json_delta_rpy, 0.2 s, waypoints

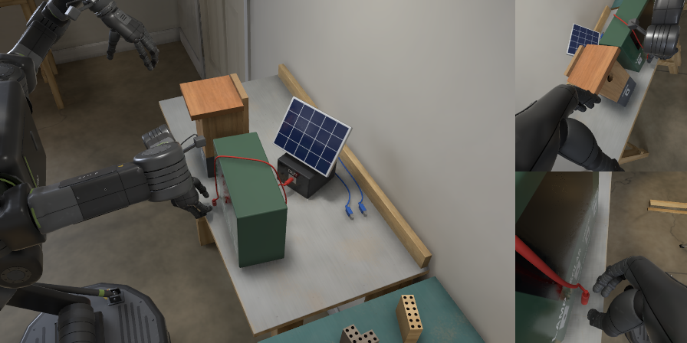R 451 2 37, 49 22 -84, -17 -92 -34, 25, tips 15 27 124, 24 67 125, 6 68 125, -10 40 66, -21 39 60. L 330 295 329, -6 8 -99, -86 51 9, 96, tips 15 12 123, 21 -106 124, 4 -106 125, -13 -107 122, -28 -104 102. Base. Camera 336 -896 1049, 20 68 -71, 96 -28 0

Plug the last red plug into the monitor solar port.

{"right": {"position": {"x": -0.1, "y": 0.0, "z": 0.1}, "thumb": {"thumb_x": 0.0, "thumb_y": -1.5, "thumb_z": -0.1}, "index": {"index_x": 0.0, "index_y": 1.2, "index_z": 0.0}, "middle": {"middle_x": 0.0, "middle_y": -1.8, "middle_z": -0.6}, "ring": {"ring_x": 0.1, "ring_y": 0.0, "ring_z": 0.9}, "little": {"little_x": 0.1, "little_y": 0.5, "little_z": -0.8}}, "left": {"position": {"x": -0.1, "y": 0.1, "z": 0.0}}}
